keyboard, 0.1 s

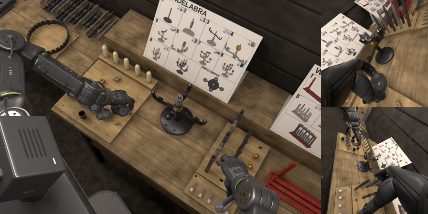R 189 866 220, 0 100 0, -18 0 98, 81, tips 13 -10 103, 18 89 104, 3 89 105, -11 90 102, -24 88 86. L -138 1060 539, 0 100 0, -92 0 -39, 45, tips 13 -10 105, 20 -67 105, 5 -68 105, -8 -35 48, -18 -35 43. Base. Camera 1190, 1 89 46, 100 -1 0

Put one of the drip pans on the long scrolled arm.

L> d18 r12 s1 q1 x15
